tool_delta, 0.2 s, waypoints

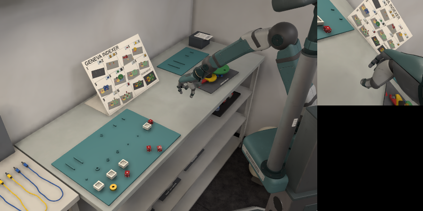R 134 867 1257, 4 100 8, -82 -1 58, 28, tips 15 17 124, 15 76 125, 6 44 75. Base. Camera 960, 0 60 80, 100 1 0

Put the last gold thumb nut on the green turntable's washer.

R609492496497498474501t500500500i500500500m500500498 B500500500
